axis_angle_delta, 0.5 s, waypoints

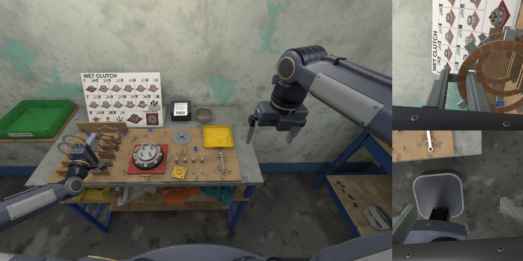R 389 -217 337, 0 0 -100, 0 -100 0, 110. L 553 420 164, 100 0 -1, -1 0 -100, 23. Base. Camera 53 0 723, 70 -1 -72, -1 -100 0

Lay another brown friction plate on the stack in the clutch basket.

right position: 0.0 -0.1 0.0; rotation: 0.67 -0.74 0.04 0.1
left position: -0.5 -1.4 3.6; rotation: 0.17 0.88 -0.44 21.8; gripper: 1.3
base: 0.0 0.0 0.0
